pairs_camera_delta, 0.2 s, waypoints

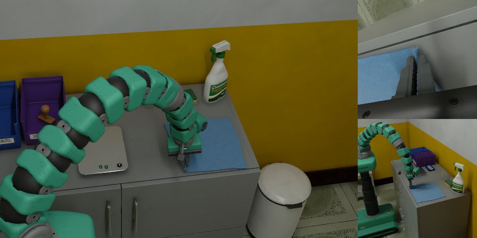R 21 153 1808, 3 69 73, -99 11 -5, 4. Camera 1394, 8 -72 -69

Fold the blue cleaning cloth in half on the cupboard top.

position x=+22 y=-12 z=-10 rotation rx=+3.8 ry=+4.2 rz=-5.2 grip=-4
